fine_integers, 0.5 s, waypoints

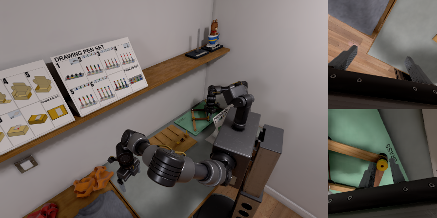R 356 -570 63, 0 0 -100, -86 52 0, 33. L 447 448 360, 0 0 -100, 0 -100 0, 110. Base. Camera 7 826 1201, 42 -69 -59, -87 -49 -4
35588,-56970,6324,15412,-27369,-19,3281,44658,44819,36044,31415,3,-6,11000,0,0,0

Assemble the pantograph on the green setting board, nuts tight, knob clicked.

35607,-56995,6346,26687,-16552,-36,3281,44644,44804,36066,31416,6,-2,11000,-4,1,1
